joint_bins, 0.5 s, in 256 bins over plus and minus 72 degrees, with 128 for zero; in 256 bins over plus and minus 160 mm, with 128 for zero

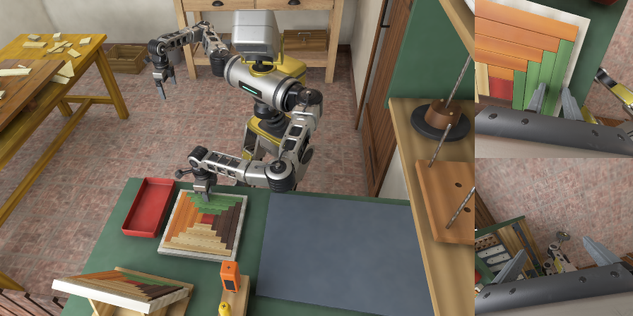R joints 90 120 -76 131 -81 100 -108, 199 -453 175, 0 0 -100, -87 -50 0, 110. L joints 81 25 -93 98 -99 85 19, 425 58 42, 0 -1 -100, -82 -57 0, 32. Torso joints 431. Base. Camera 828 750 1049, -44 -53 -72, -71 70 -8

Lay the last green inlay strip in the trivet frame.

128 128 128 128 128 128 128 255 129 128 129 129 129 129 128 69 128 128 128 128
